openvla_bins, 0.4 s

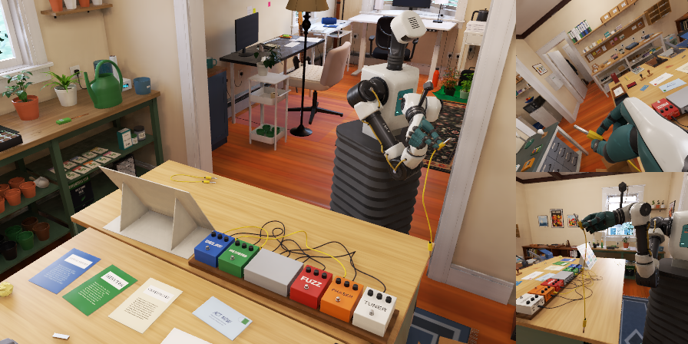R 561 -85 1379, 53 68 -50, -82 27 -50, 2, tips 16 34 125, 16 57 125, 7 44 64, -10 42 57, -21 41 52. Base. Camera 1051, 0 -88 -48

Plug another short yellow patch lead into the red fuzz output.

128 128 128 128 128 128 0 128 128 128 128 128 128 128 128 128 128 128 128 128 128 128 128 128 128
